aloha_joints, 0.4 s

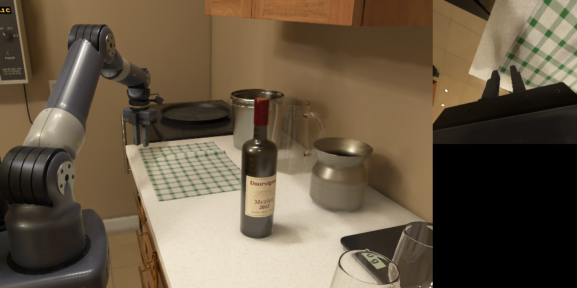R joints -63 57 52 0 72 18, 328 534 28, 0 0 -100, 71 -70 0, 24. Torso joints 518. Camera 171 -780 480, 29 90 -33, 95 -31 1
[-1.104, 0.988, 0.907, 0.000, 1.248, 0.313, 0.22, 0.518]

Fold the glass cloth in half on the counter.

[-1.105, 0.998, 0.914, 0.000, 1.231, 0.313, 0.22, 0.518]
